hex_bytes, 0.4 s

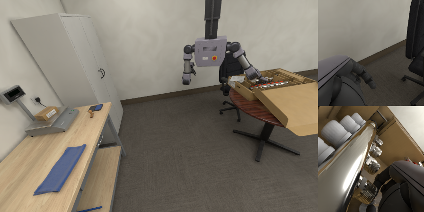R 1202 895 1538, 5 98 -18, 100 -6 -3, 0, tips 15 35 108, 21 48 108, 5 45 63, -12 43 56, -28 40 51. L 432 763 1880, 48 86 -16, -22 -6 -97, 25, tips 15 -19 124, 23 -74 126, 5 -44 74, -11 -40 66, -27 -38 59. Base. Camera 900, -7 55 83, 99 13 0

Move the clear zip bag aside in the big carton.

7FB81F75C800800800FE98038128057F37FC7FA800800800800800800800800800800800800800800800BD4800800800800800800800800800800800800800800800800800800
